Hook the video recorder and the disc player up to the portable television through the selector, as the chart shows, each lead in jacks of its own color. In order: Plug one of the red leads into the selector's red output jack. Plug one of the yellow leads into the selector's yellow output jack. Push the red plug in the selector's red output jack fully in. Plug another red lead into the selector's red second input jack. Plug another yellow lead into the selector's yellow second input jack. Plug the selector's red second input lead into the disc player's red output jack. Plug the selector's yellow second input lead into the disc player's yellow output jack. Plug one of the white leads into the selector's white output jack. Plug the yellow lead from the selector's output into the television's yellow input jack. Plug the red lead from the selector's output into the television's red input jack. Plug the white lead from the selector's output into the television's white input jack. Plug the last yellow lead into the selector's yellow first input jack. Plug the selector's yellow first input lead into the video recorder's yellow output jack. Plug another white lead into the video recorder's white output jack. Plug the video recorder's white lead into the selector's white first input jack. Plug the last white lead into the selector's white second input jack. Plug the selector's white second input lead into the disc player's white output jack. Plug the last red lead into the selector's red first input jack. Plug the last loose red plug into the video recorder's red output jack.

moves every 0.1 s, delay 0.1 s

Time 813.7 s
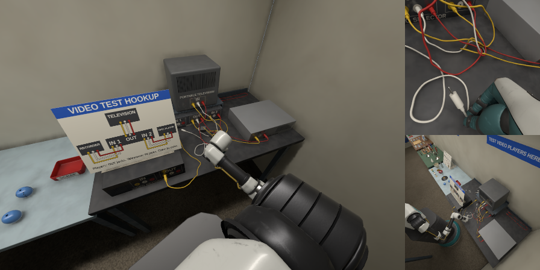C546 R515659365463593494556527579000t515541626i516555626m506545564r490543556l478542551e566625284 E462545

R499498517 B486511500
R499499518 B485511501
R499498517 B486511501
R500498517 B487511501
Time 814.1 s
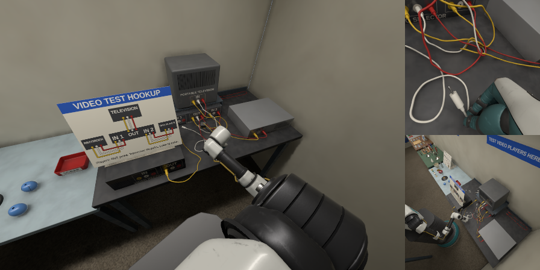C546 R515659372463593494556527579000t515541626i516555626m506545564r490543556l478542551e564625289 E462545

R500498516 B487511500
R499499516501501500500 B487510500
R500499515 B488509500
R500498514 B489509501
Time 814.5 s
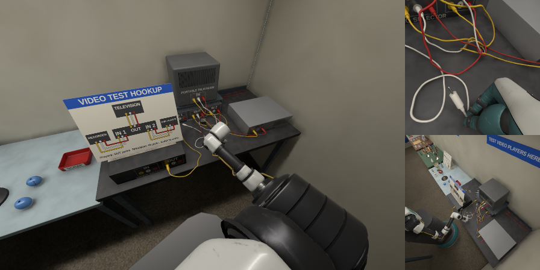C546 R515659379463593495556527579000t515541626i516555626m506545564r490543556l478542551e561624294 E462545

R500498514 B489509501
R499498513 B490508501
R500499511 B491507500
R500499510 B491507500
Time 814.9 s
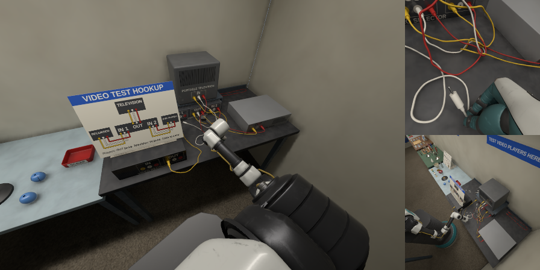C546 R515659385463593495556526579000t515541626i516555626m506545564r490543556l478542551e558623297 E462545

R500499509 B492506500
R499497509500500500500 B493505500
R499498507 B494505500
R500499506 B495504500
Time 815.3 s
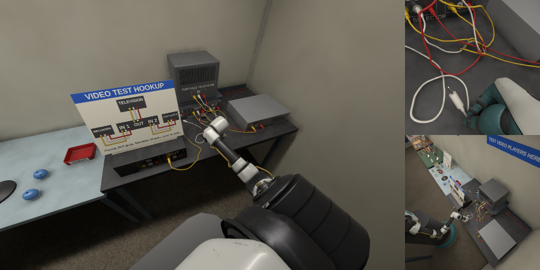C546 R515659389463593495556527578000t515541626i516555626m506545564r490543556l478542551e556622300 E462545

R499499504 B496503500
R499498503 B497502500
R500499502
R500498501 B499501500
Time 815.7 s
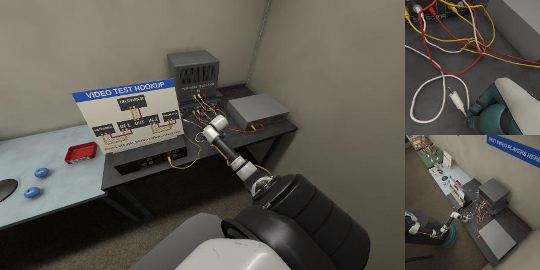C546 R515659391463593495556527578000t515541626i516555626m506545564r490543556l478542551e555622301 E462545

hold
hold
hold
hold
R500493504502500499500
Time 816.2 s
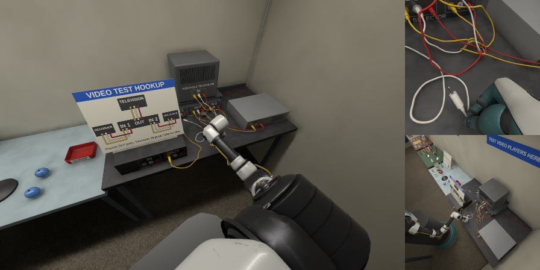C546 R515659391463593495556527578000t515541626i516555626m506545564r490543556l478542551e555622301 E462545

R501488509504500499500
R502482514507501498500
R504480516509501498500
R501475519510501498500
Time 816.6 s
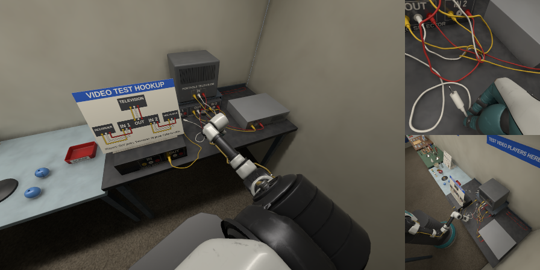C546 R516655394464593499557522579000t515541626i516555626m506545564r490543556l478542551e554621302 E462545

R498472519511500498500
R494470516511500499500
R490471513511499500500
R486470511510499501500
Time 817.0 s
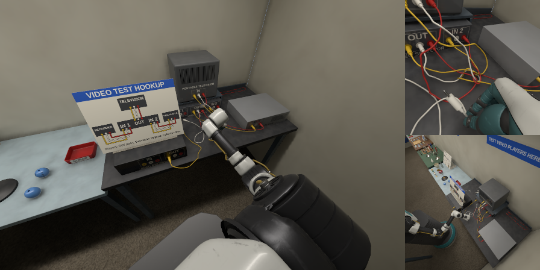C546 R515644403466593515557508581000t515541626i516555626m506545564r490543556l478542551e552620305 E462545

R484471509510498501500
R482470506510498502500
R481471501510497502500
R481471496510497502500
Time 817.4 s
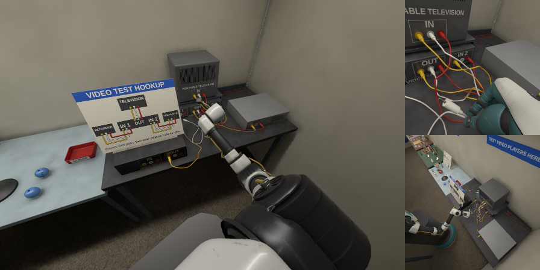C546 R510634407465590525555499583000t515541626i516555626m506545564r490543556l478542551e548620306 E462545

R482471493510497502500
R485471488509498501500
R489471483509499499500
R496472479508499497500
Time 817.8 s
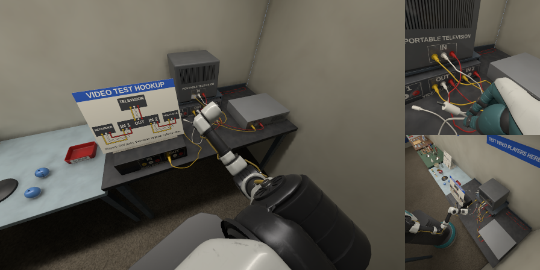C546 R503623405462585535553489584000t515541626i516555626m506545564r490543556l478542551e545622305 E462545

R502474476507500495500t501513496
R509476475507501494500
R513479474506503493500t501515495i503483494m500500499
R517484474505503492500t501517494i503481493
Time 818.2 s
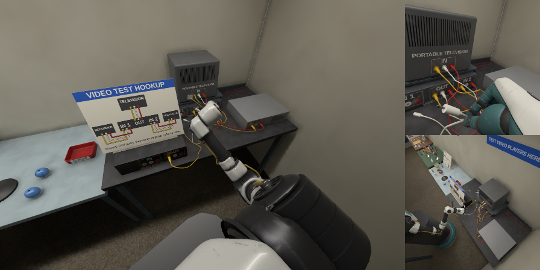C546 R504613397467583544552477582000t515541626i516555626m506545564r490543556l478542551e545624301 E462545

R519487474503504492500t502519493i504479492
R522490475503504491500t502520493i504477491
R523492475502505491500t502522492i505476490
R523496475501505490500
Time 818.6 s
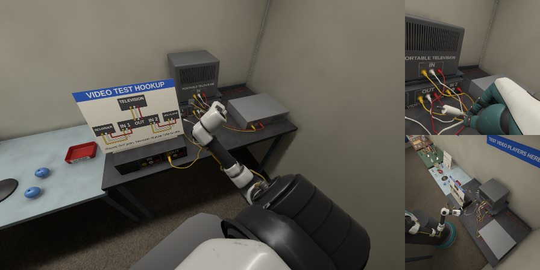C546 R512608388478584550553467578000t515542626i516555627m506545563r490543556l478542551e551626296 E462545

R522498475500505490500
R522501475498505490500
R521504475497505491500t502519493i504477491
R520507475496505491500t502521492i505475490
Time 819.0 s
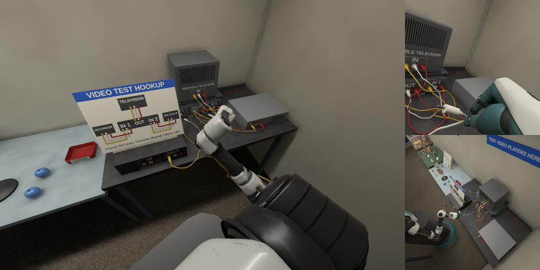C546 R522607378493585552553459575000t515543626i516555627m506545563r490543556l478542551e558626291 E462545

R519510476495505492500t502519493i504478491
R516514476493504493500t501513495i503483494
R513517477492503495500t501511496i503485495
R509522478491502496500
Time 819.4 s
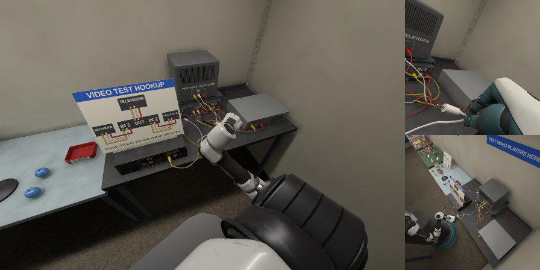C546 R530612368506589546553458574000t515542625i516556627m506545563r490543556l478542551e564626285 E462545

R507524479491502498500
R504523482491501499500i501485495
R502519485492501500500m500500501
R501514489494500500500
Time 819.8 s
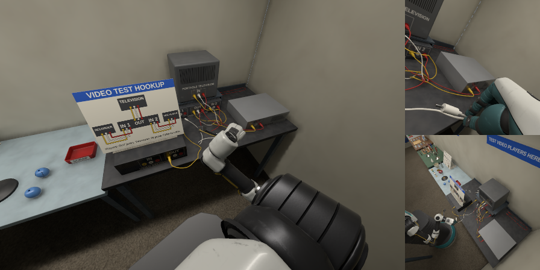C546 R534621360510593535554466577000t516541626i517555627m506545563r490543556l478542551e567626278 E462545

R500509491495500500500
R500504495
hold
hold
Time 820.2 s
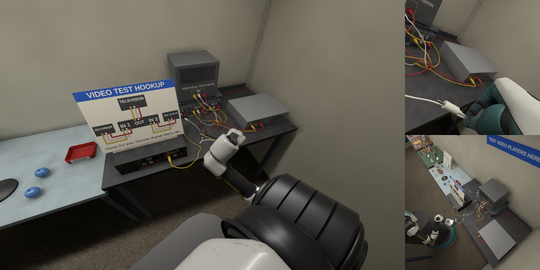C546 R535626356509595528554471579000t515541626i516554626m506545564r490543556l478542551e568627275 E462545

hold
hold
hold
R497499500
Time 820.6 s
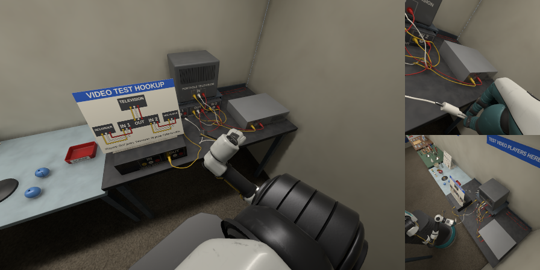C546 R535626356510595528554471579000t515541626i516554626m506545564r490543556l478542551e568626275 E462545

hold
hold
hold
R500504500499502499500
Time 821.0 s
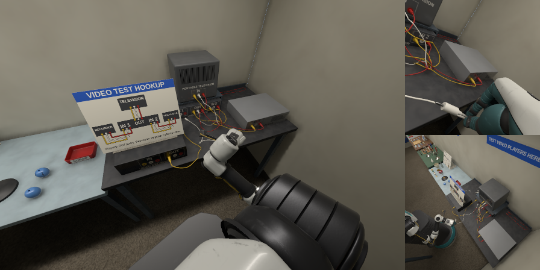C546 R535626356510595528554471579000t515541626i516554626m506545564r490543556l478542551e567627275 E462545

R503509500498503499500
R504515500497504498500
R506519501496505497500
R507523501496506497500
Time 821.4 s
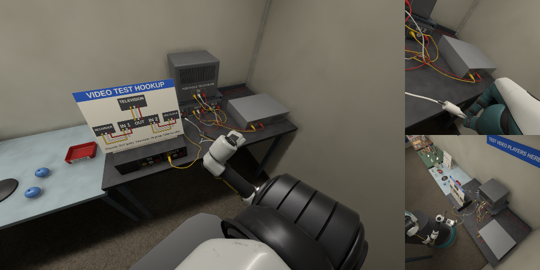C546 R536631356513596525556473578000t515541626i516554626m506545564r490543556l478542551e567627274 E462545

R508524502496506497500
R509525504495506498500
R508524507495507499500
R506523509496507500500
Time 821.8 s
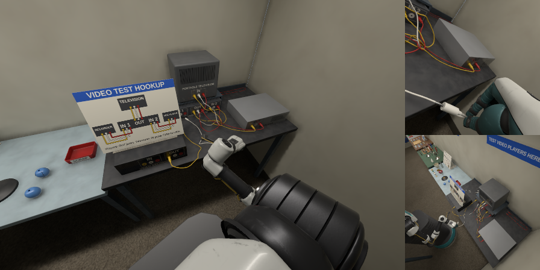C546 R540641358518597517562476575000t515541626i516554626m506545564r490543556l478542551e566628273 E462545

R503523511497507500500
R499521515498506501500
R495520519499506503500
R493516521500506504500
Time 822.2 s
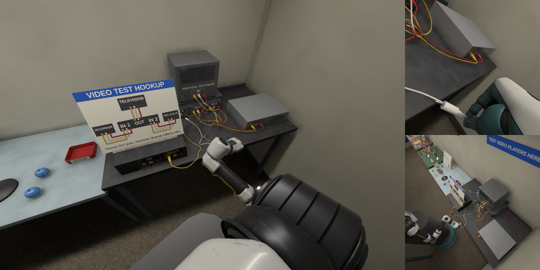C546 R542651362518598512569479569000t515541626i516554626m506545564r490543556l478542551e563629276 E462545

R492513521501505505500
R489510521501505505500t501514496i503485495
R487509522501504506500t501513496i502486495
R486506523502504507500
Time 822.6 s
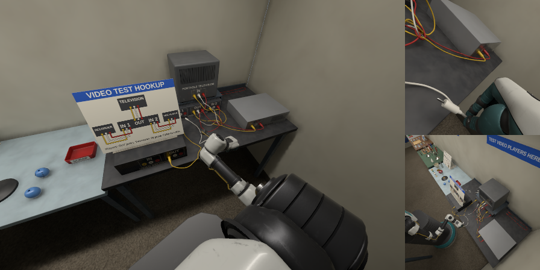C546 R538657371512599511575484564000t515541626i517555626m506545564r490543556l478542551e556630282 E462545

R487505523502504507500
R486505523501504507500
R485505522501504507500
R485504521501504507500t501513496i503484495
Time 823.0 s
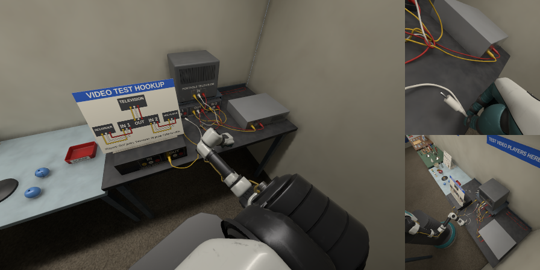C546 R532660381503599512580490559000t515542625i516556627m506545564r490543556l478542551e549629289 E462545

R485504520501505507500t501512496i503485495
R487503517501505507500
R488503514500504506500
R491502511500503504500
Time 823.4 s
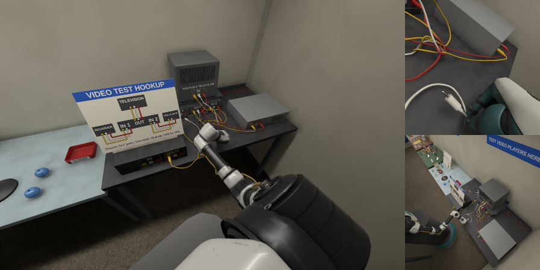C546 R527662388494599513584498554000t516541626i517555627m506545564r490543556l478542551e542628295 E462545

R493500508500502503500
R496499504
hold
hold
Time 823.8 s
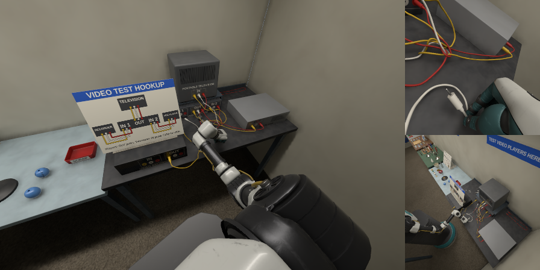C546 R524663391491599512585501552000t516541626i517555627m506545564r490543556l478542551e539627298 E462545

hold
hold
hold
R501498499
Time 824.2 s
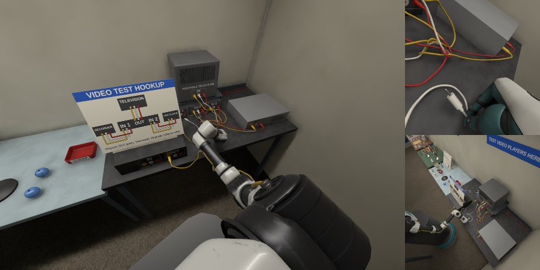C546 R524663391491599513585501552000t516541626i517555627m506545564r490543556l478542551e539627298 E462545

hold
hold
hold
hold
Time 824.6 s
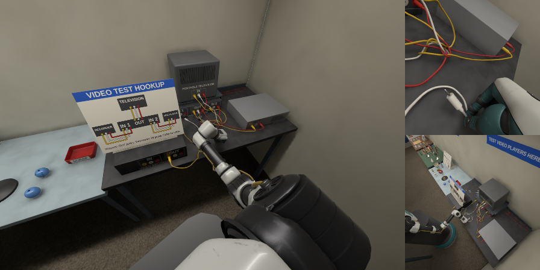C546 R525663391491599513585501552000t516541626i517555627m506545564r490543556l478542551e539626298 E462545

hold
hold
hold
Rt500512496
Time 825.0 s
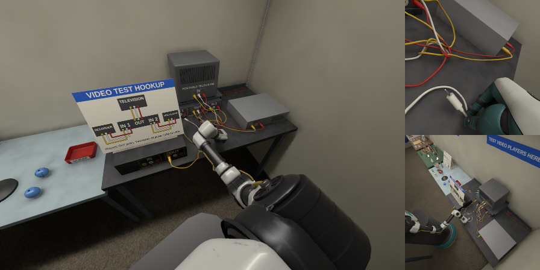C546 R525663391491599513585501552000t516541626i517555627m506545564r490543556l478542551e539626298 E462545

Rt500503499i500494498m500499502r500499502l500500501
Rt499487500i498510500m500499507r500498506l501498505
Rt500477499i498521499m500499509r500499506l501498507
Rt500476498i499523498m500500507r500499504
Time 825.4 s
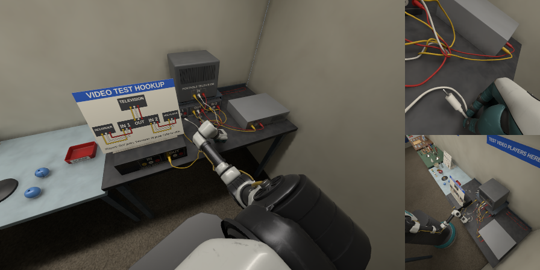C546 R525663391491599513585501552002t515535626i516559627m507544569r490541560l479540555e539626298 E462545

Rt500485499i499514499m500500503r500500502l500499504
Rm500500502r500500502l500500502
Rr500500502l500500501
Ri500499500r500500502
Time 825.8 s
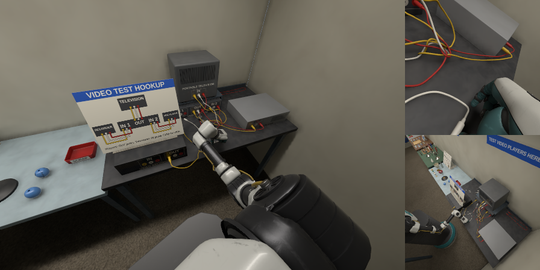C546 R525663391491599513585501552031t515515625i515578626m507543574r490541564l479539560e539626298 E462545

hold
hold
hold
Rr500499501
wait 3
R498498498502498499500t500512500i500488500
R496497496504496498500t500505499i500495499m500500499r500500499
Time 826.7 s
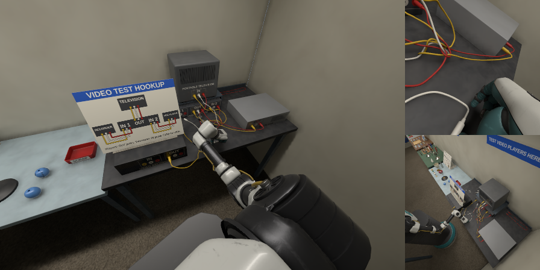C546 R525663391491599513585501552030t515515625i515578625m507543575r490540567l479539560e539626298 E462545

R493497494506494497500t500503500i500496500
R492497494507493496500t500504500i500496500
R493497495508492496500t500503500i500496500
R496498496509491495500t500505500i500496500m500500501
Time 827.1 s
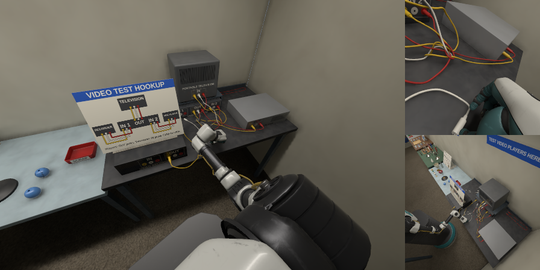C546 R522662390494598519581494558020t515522624i515570625m507543574r490540566l479539560e539629294 E462545

R497498498509489496500t500503499i500496499
R498499498508489497500t501510498i502490498m500500498r500501498l500500498
R500499499507488500500t500502500i500497500m499500500r500501500l501500500
R500499499505487502500t501506499i501494499m500500498r500500499l500500499
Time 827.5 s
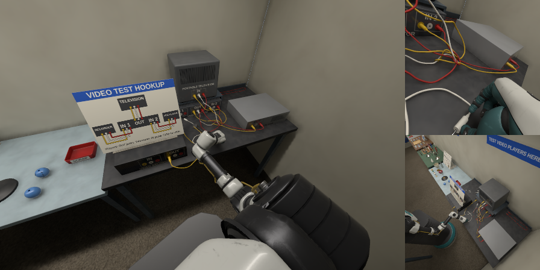C546 R521662390496596529572483567010t515529624i516563624m507543574r490540565l479539559e542631288 E462545

R500499500504487503500t499497501i499505501m500500501r500500501l500500501
R500498501504487504500
R500499500503487504500t499496501r500500501
R501499500503487504500
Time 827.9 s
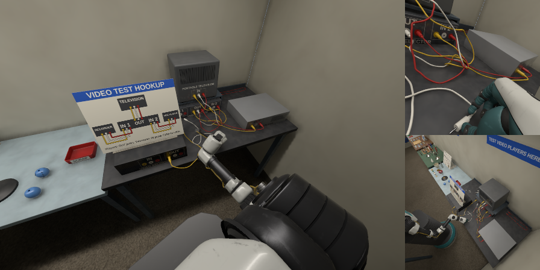C546 R521662391487593534560480578009t515530624i516564625m506543574r490540565l479539559e551630284 E462545

R500499500503487504500
R500499500503487505500
R500498500502487505500
R500499501502487505500
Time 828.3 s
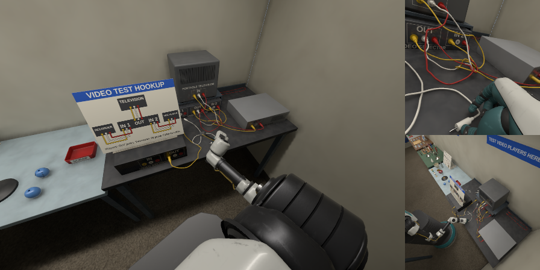C546 R521662391474590534544480587012t515528624i515565625m506543574r490540566l479539560e564626283 E462545

R500499501502486505500
R500500500502487505500
R500499500502487504500
R500499500501487504500
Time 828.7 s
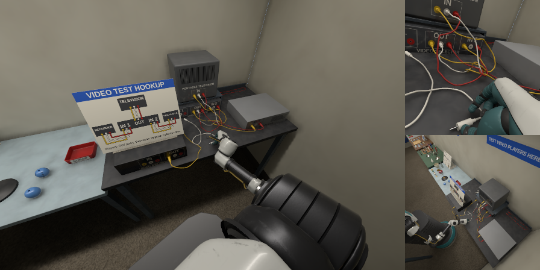C546 R520662391463588531531480593012t515528624i515565625m506543574r490540566l479539560e571622284 E462545

R500499500501487505500
R500500501501487505500
R500500501500486505500
R500499501500486505500
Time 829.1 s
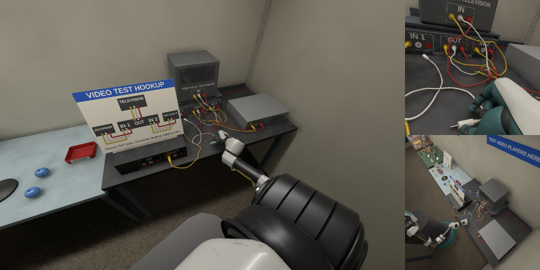C546 R520662391453585524515480597012t515528624i515565625m506543574r490540566l479539560e578617285 E462545

R500499501499487505500
R500500501498488505500
R499499502497488505500
R499499501496488504500
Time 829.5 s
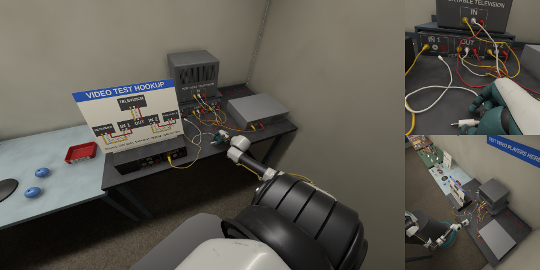C546 R519663391444582514498482598012t515528624i515565625m506543574r490540566l479539560e582612289 E462545

R499499501496488504500
R499500500496488503500
R498500500496488503500
R498499500495487504500
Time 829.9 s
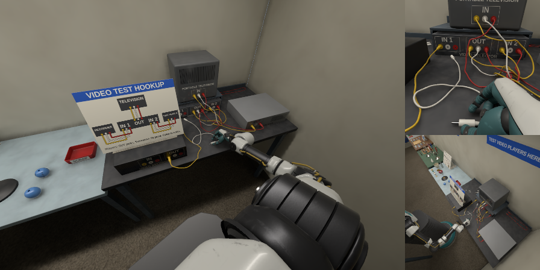C546 R519663392438578499481487597011t515528624i515565625m506543574r490540566l479539560e585604298 E462545

R498499500495488504500
R498498500496489503500
R497498499497492502500
R498497499498494502500
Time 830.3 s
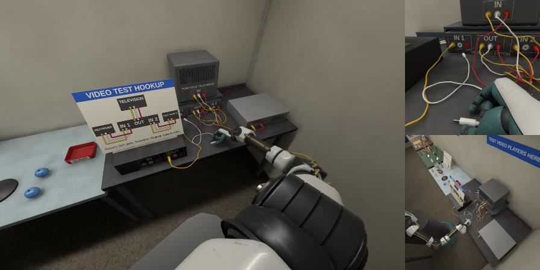C546 R519663391435575485468491594011t515528624i515565625m506543574r490540566l479539560e582602303 E462545

R498498499499496501500
hold
hold
hold
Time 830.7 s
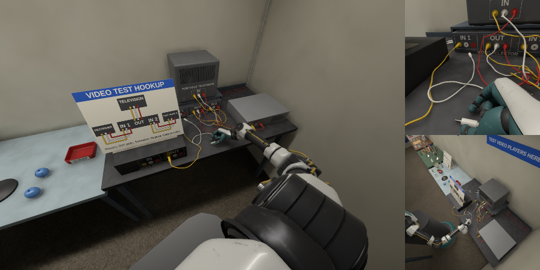C546 R518663391435573480462492592012t515528624i515565625m506543574r490540566l479539560e580603306 E462545

R503501499495498498500
R505504499491496497500
R504503499492496498500
hold
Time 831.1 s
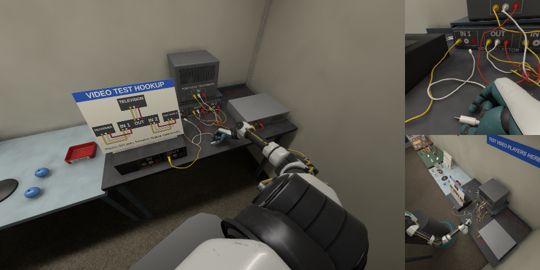C546 R519664391437573474460498592011t516528624i515565625m506543574r490540566l479539560e578603307 E462545

hold
R500499498500500499500t498499500
hold
Rt498498500
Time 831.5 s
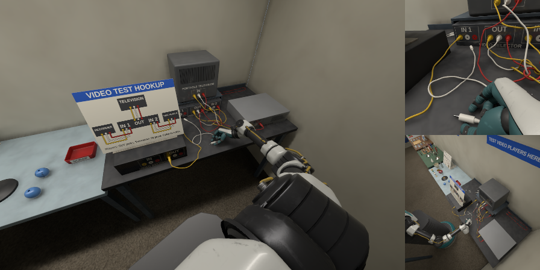C546 R520664391438573471458501591011t516529624i515566625m506543574r490540566l479539560e577603308 E462545

Ri499500500
Rt499504500i500496500
hold
Ri500495500
R499500499t499504500i500495500
